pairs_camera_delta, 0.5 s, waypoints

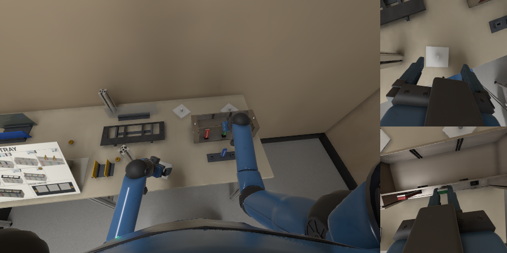R 202 13 957, -5 16 99, 99 -11 7, 21. L -143 188 816, 18 17 97, 91 34 -22, 94. Base. Camera 908, 0 -55 -83

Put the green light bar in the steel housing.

R: position x=+0 y=+5 z=+7 rotation rx=+0.1 ry=+0.0 rz=+0.0 grip=-21 | L: position x=+0 y=+0 z=+0 | base forward=+0 left=+0 turn_left=+0.0
